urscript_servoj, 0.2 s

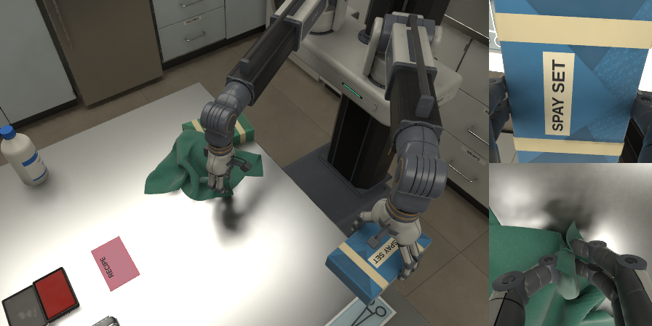R joints -29 90 245 0 -89 -2, 639 152 916, 1 1 -100, 86 50 2, 0, tips 0 -7 144, 12 7 145, -12 6 145. L joints 40 102 196 0 -102 55, 511 561 1051, 0 0 -100, 9 -100 0, 109, tips 0 65 146, 12 -61 148, -12 -61 148. Torso joints 655. Camera 963 734 1810, -36 -53 -77, -82 57 0
servoj([-0.4995, 1.5666, 0.245, 0.0023, -1.5492, -0.0270]) # right
rq_move(255) # right
set_thumb([0.000, -0.007, 0.144]) # right
set_index([0.012, 0.007, 0.145]) # right
set_middle([-0.012, 0.006, 0.145]) # right
servoj([0.7036, 1.7875, 0.196, 0.0013, -1.7839, 0.9573]) # left
rq_move(35) # left
set_thumb([0.000, 0.065, 0.146]) # left
set_index([0.012, -0.061, 0.148]) # left
set_middle([-0.012, -0.061, 0.148]) # left
set_torso([0.655])

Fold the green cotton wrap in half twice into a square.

servoj([-0.5102, 1.5709, 0.245, 0.0133, -1.5119, -0.0167]) # right
set_thumb([0.000, 0.001, 0.140]) # right
set_index([0.012, 0.000, 0.143]) # right
set_middle([-0.012, -0.001, 0.142]) # right
servoj([0.7037, 1.7901, 0.196, 0.0019, -1.7857, 0.9572]) # left
rq_move(66) # left
set_thumb([0.000, 0.052, 0.149]) # left
set_index([0.012, -0.049, 0.149]) # left
set_middle([-0.012, -0.048, 0.149]) # left
